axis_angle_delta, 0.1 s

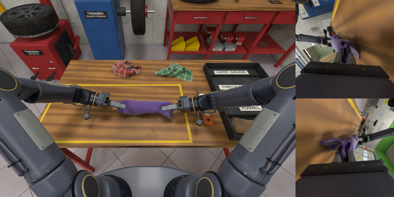R 419 -83 55, 5 93 -37, -34 36 87, 17. L 431 124 55, -7 -93 -36, 41 30 -86, 16. Base. Head 0 52. Camera 48 0 617, 61 0 -79, 0 -100 0

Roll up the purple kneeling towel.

right position: 0.2 -0.4 -0.2; rotation: 0.05 0.89 -0.44 9.0; gripper: 0.9
left position: 0.2 0.4 -0.3; rotation: 0.11 0.92 0.38 9.3; gripper: 0.9
base: 0.0 0.0 0.0
